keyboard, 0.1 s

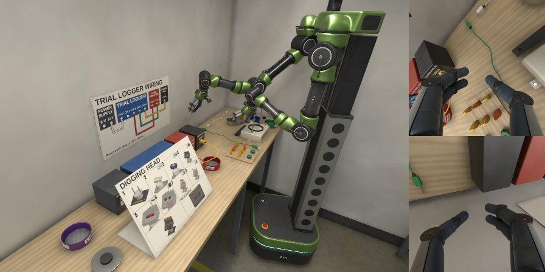R -54 563 1422, -44 89 -10, -43 -31 -85, 29, tips 0 -24 145, 12 22 146, -12 23 146. L 232 611 1359, -56 79 24, 82 50 28, 30, tips 0 24 146, 12 -23 147, -12 -23 146. Base. Camera 766, 2 47 88, 100 -4 0

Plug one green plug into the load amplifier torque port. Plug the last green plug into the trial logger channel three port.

R> d8 f14 w12 l2 x1 L> d13 f9 s6 q4 l4
